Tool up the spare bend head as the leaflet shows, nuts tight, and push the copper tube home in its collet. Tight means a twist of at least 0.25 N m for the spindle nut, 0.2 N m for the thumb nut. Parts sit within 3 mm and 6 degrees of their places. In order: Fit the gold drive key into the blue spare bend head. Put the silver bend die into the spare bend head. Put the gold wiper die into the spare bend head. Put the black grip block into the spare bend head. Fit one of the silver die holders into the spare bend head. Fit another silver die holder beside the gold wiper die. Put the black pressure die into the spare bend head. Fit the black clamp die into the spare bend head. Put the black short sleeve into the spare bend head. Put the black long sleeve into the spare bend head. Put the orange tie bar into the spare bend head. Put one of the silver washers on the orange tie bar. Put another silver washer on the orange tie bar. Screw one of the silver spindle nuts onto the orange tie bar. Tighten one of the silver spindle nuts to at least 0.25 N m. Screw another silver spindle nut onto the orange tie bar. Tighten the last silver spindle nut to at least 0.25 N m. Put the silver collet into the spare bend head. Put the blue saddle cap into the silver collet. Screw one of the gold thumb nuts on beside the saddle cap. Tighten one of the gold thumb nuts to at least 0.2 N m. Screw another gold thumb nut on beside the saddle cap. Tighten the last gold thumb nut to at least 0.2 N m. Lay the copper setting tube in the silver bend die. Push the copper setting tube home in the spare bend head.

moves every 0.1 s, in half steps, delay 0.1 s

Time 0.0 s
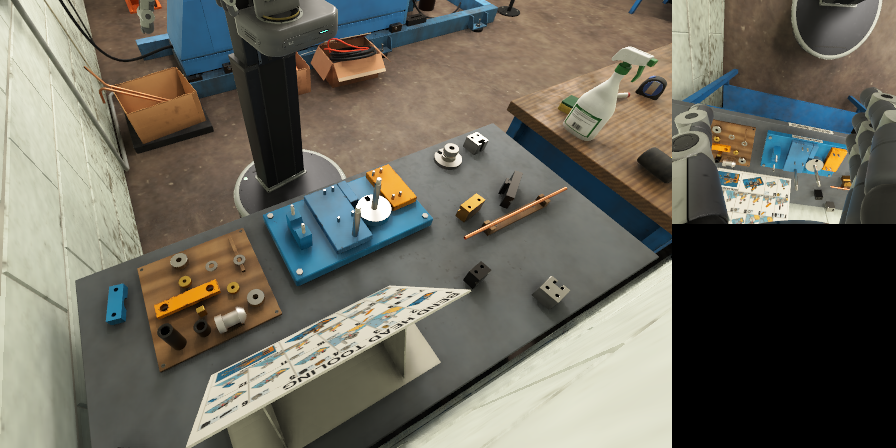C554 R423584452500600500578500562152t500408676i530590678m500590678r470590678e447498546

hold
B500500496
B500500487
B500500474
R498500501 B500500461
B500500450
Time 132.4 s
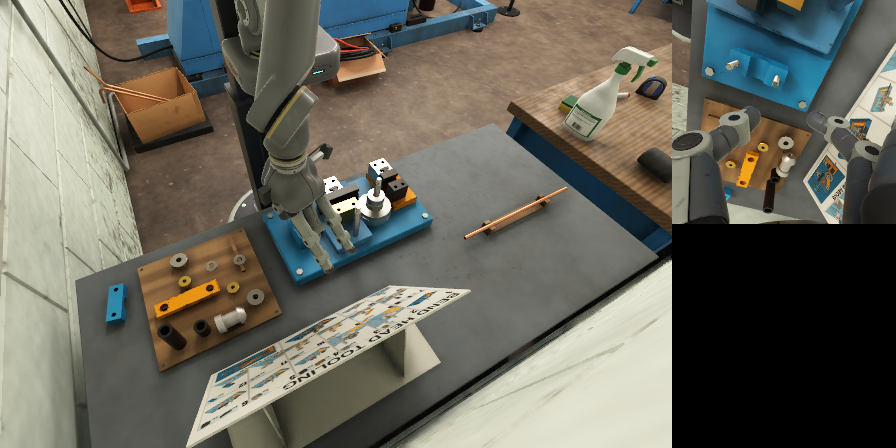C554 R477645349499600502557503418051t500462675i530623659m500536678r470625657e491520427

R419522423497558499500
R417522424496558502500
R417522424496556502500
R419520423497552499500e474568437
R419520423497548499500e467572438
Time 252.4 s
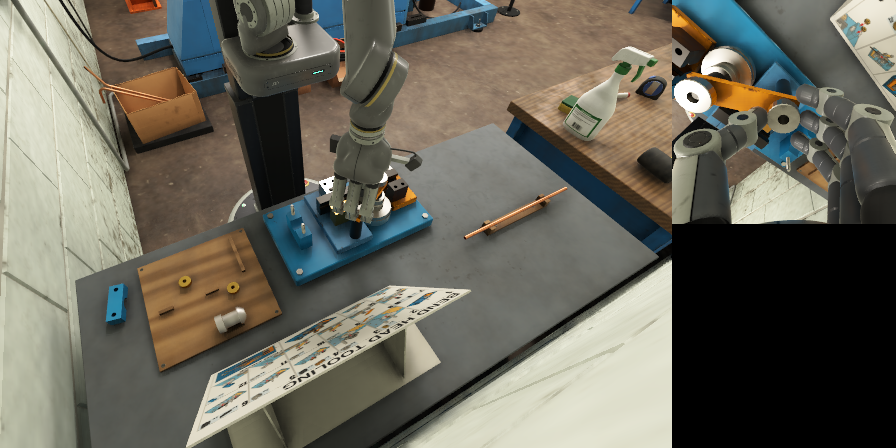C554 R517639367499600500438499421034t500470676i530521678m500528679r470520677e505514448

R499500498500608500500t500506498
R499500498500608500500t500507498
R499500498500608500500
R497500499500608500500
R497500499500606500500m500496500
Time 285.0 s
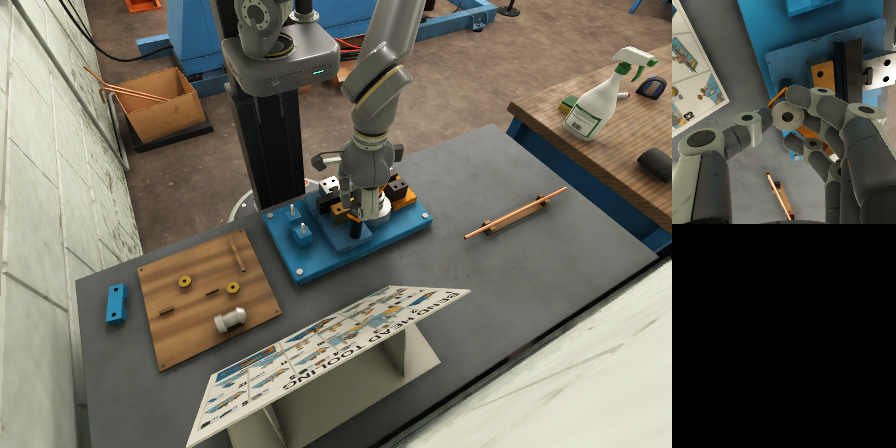C554 R518641365501600500488500599030t500476675i530510673m500529679r470511674e538540457

hold
hold
R498500501
hold
Rt500512496m500484495
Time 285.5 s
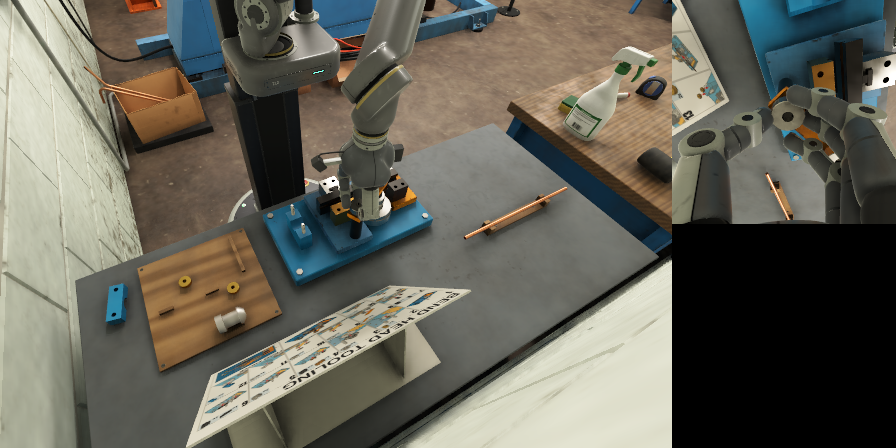C554 R518641365501600500482500598032t500475675i530511674m500531679r470511674e537539457

Rt500503499m500496499
Rt500499500i500501500m500501500r500501500
Rt500498500i500503500m500502500r500503500
R498494501500498500500t500497500i500504500m500503500r500504500
R501478502500494500500t500495500i500509501m500505500r500508501
R496464497500486500500t500485500i500523503m500511499r500520503
R479458486500470500500t500478500i500526504m500517499r500525504
R459468470500456500500t500483500i500524503m500512499r500524503
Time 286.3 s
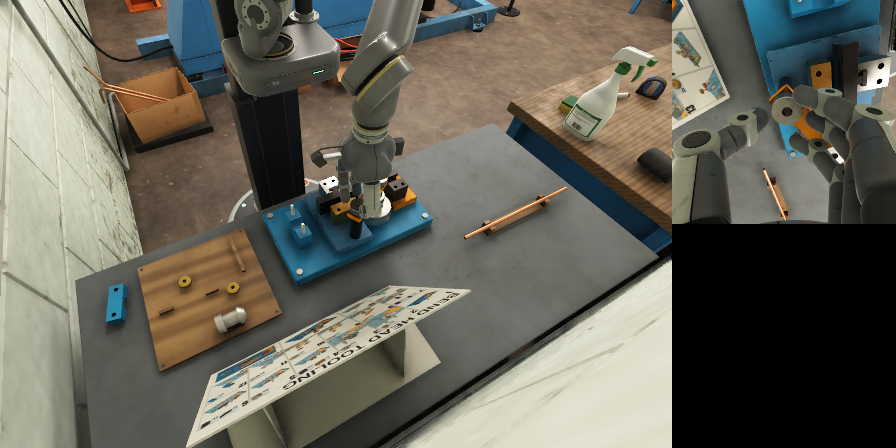C554 R516634364501600500469500595057t500462676i530531677m500542679r470530677e533534457

R435496450500446500500m500505499r500516501
R421522440500440500500i500507500
R414532437500438500500i500503500m500499500
R415532438500436500500i500502500
R418530439497436499500
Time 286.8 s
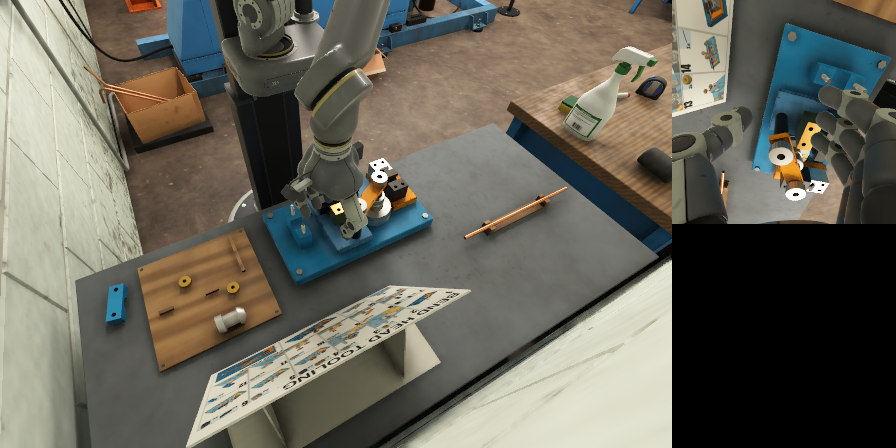C554 R497638350500600501426500567071t500452676i530545678m500547678r470546678e518531436

R420530438497436499500
R418530439497434499500
R418530439497434499500
R416532440498436501500
R415534438498438501500
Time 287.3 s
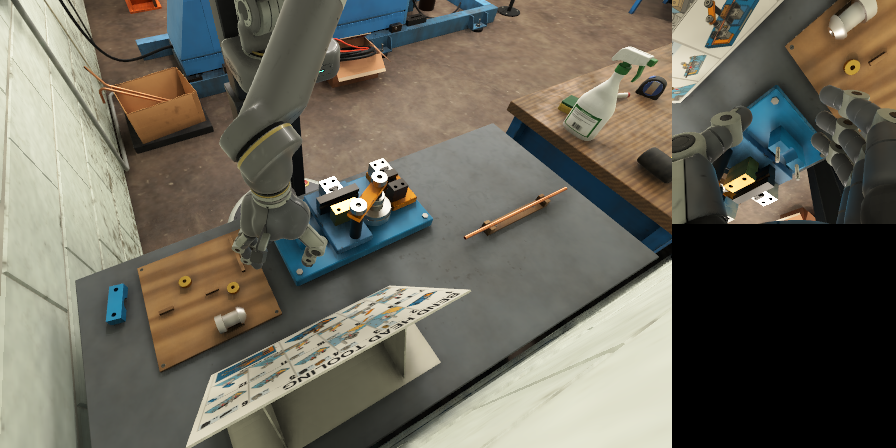C554 R475646334501600501400500510071t500452676i530546678m500547678r470546678e500535416

R417532437497442499500
R419530441497448499500
R430526449498458501500
R447526460500468500500
R469532476500478500500
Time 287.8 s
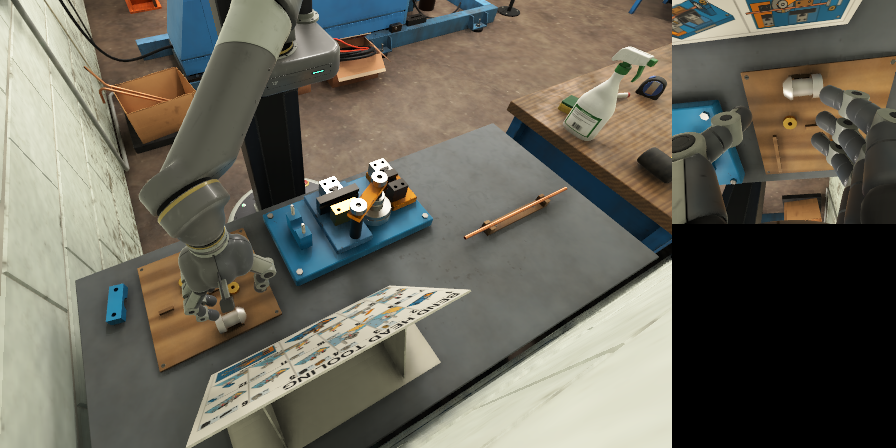C554 R452655317500600501409501458071t500452676i530546678m500547678r470546678e482545402

R485532488497486499500
R496518497
hold
hold
hold
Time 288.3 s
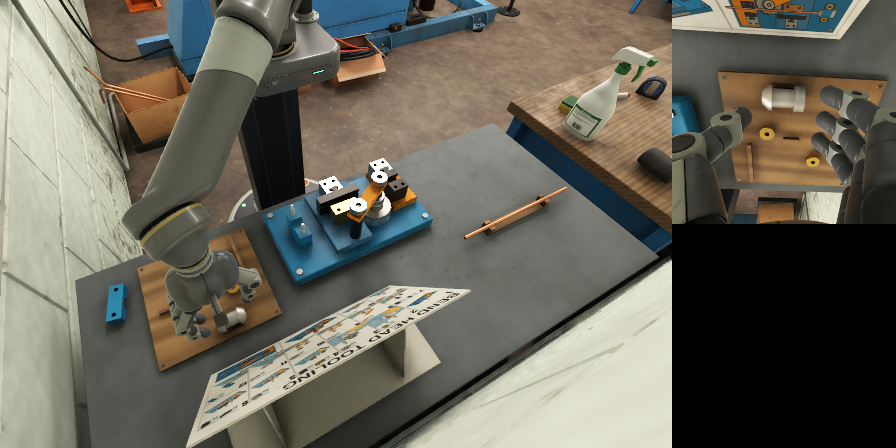C554 R450660316501600500412501453071t500452676i530546678m500547678r470546678e480548400

R501514497
R501530497500502500500
R500540500e508526489
R502540499e509526491
R502536499e502522490
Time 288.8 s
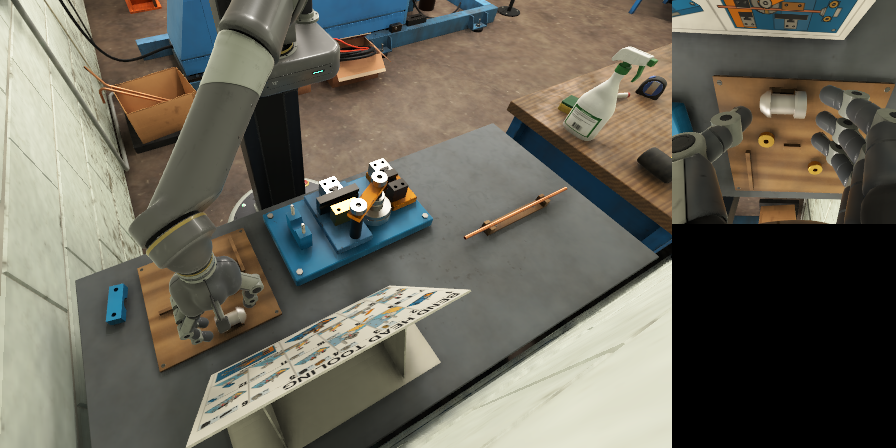C554 R450667316501600500411501454071t500452676i530546678m500547678r470546678e481553398

R499530498
R498524501
R500516500
R501508502
hold
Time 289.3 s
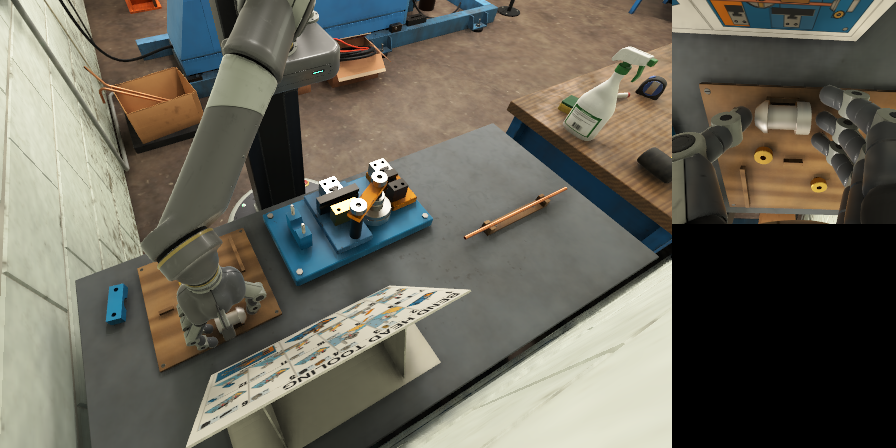C554 R450674315500600500411501454071t500452676i530546678m500547678r470546678e480556396

hold
hold
R500500500501502502500t500508500i500492500m500492500r500492500
Rt500512500i500488500m500488500r500488500
R500500500500500500500t500512500i500488500m500488500r500488500
Rt500503500i500499500m500499500r500499500
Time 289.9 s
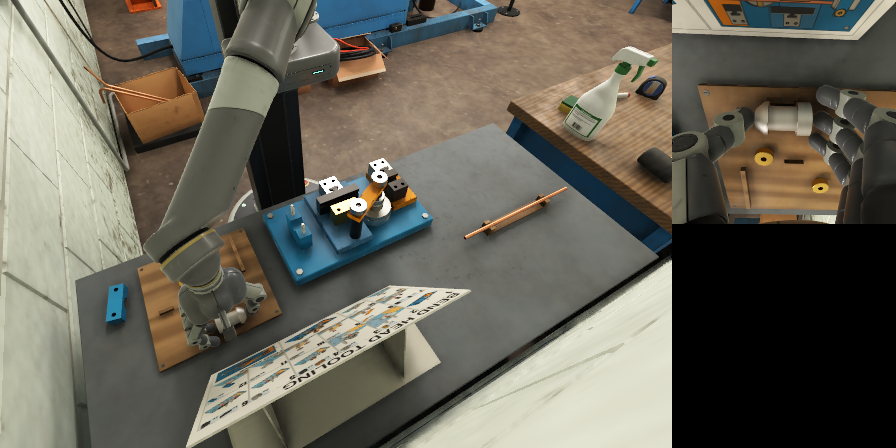C554 R451674315500600501411500454057t500459676i530538678m500539678r470538678e481556396

Rt500509498i500498499m500496499r500498499
R500498500t500519494i500494498m500490497r500494498
R501484502t500525493i500490498m500486497r500490498
R503466505t500521493m500484496
R515450524t500519495i500491499m500475495r500491499
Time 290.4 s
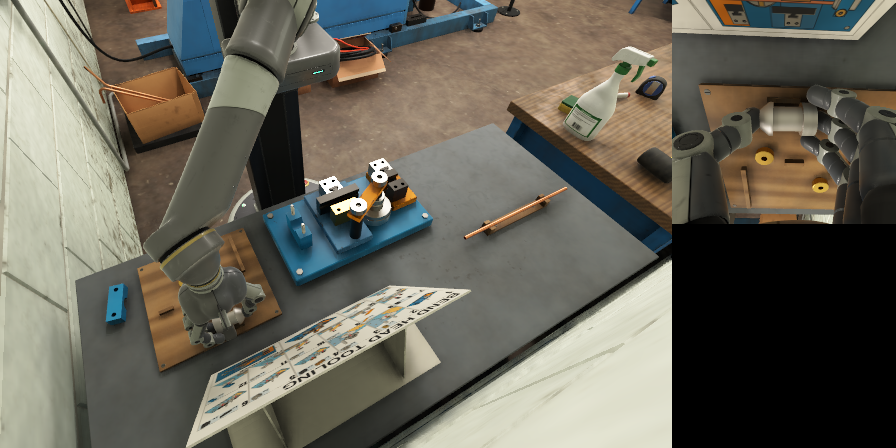C554 R451670316500600500411500454052t500469674i530528676m500545679r470528676e481554397

R529442546t500514496i500494499m500477496r500494499
R544444565t500511498i500498500m500479497r500498500
R551448579t500507499i500502501m500481497r500502501
R553448587t500504500i500504502m500482498r500504502
R553448587t500503500i500505501m500484498r500505501
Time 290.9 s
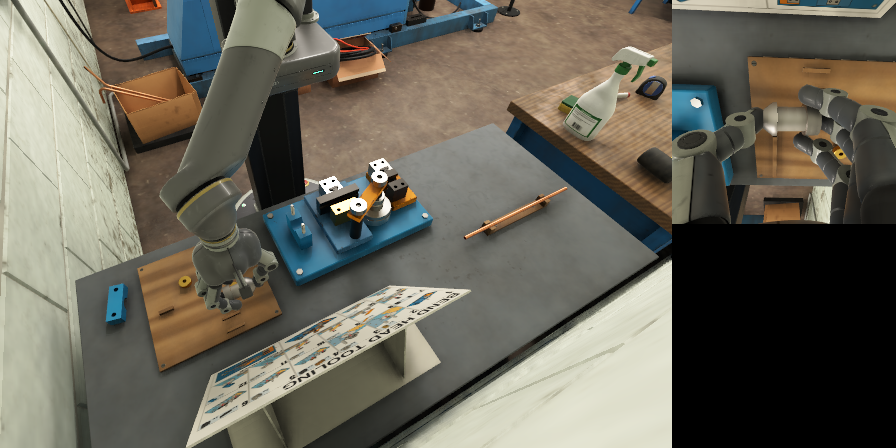C554 R461658332500600500411500454053t500468675i530524676m500544679r470524676e490533413

R556448588t500502500i500505501m500486498r500505501
R556446588503498501500t500502500i500504501m500488498r500504501
R556446588t500502499i500503500m500489498r500503500
R553450587t500503499i500502500r500502500
R548476583m500488498
